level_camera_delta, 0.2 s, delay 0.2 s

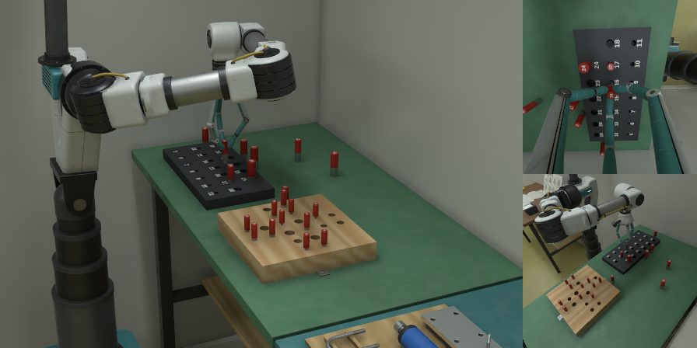R -98 841 2116, 0 100 0, -99 0 15, 10, tips 0 -10 198, 12 6 199, -10 5 199. Base. Camera 1819, 0 40 92, 100 0 0

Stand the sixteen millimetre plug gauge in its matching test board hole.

R548442432499487500490t500511496i483491493m517491493 B500500500
